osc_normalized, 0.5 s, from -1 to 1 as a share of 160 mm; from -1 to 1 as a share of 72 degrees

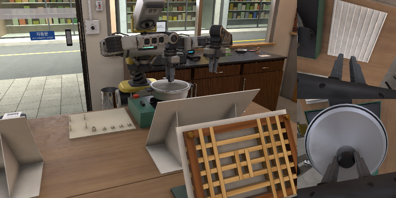R 330 53 201, 0 0 -100, 99 11 0, 34. L 341 306 226, 0 0 -100, 1 100 0, 16. Base. Camera 1477 -443 564, -89 29 -36, 31 95 -1

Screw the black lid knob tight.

[-0.001, 0.000, -0.001, -0.005, 0.003, -0.707, 1.00, 0.000, 0.000, 0.000, 0.000, 0.000, 0.000, 0.71, 0.000, 0.000, 0.000]
